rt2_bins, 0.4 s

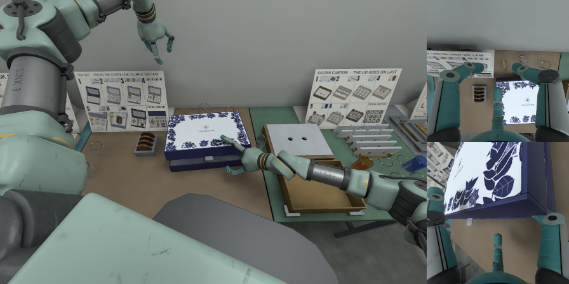R 475 96 96, 25 76 -60, -20 -57 -80, 118, tips 0 -99 138, 41 30 147, -44 26 147. L 664 487 370, 34 15 -93, 78 -59 19, 57, tips 0 37 146, 32 -18 146, -32 -19 146. Base. Head 22 52. Camera 94 29 691, 56 23 -79, 37 -93 0

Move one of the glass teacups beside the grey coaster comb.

0 129 121 128 128 129 124 49 128 128 128 132 124 127 128 128 128 134 118 129 128 128 125 152 128 128 128 128 128 128 128 128 128 129 128 131 128 128
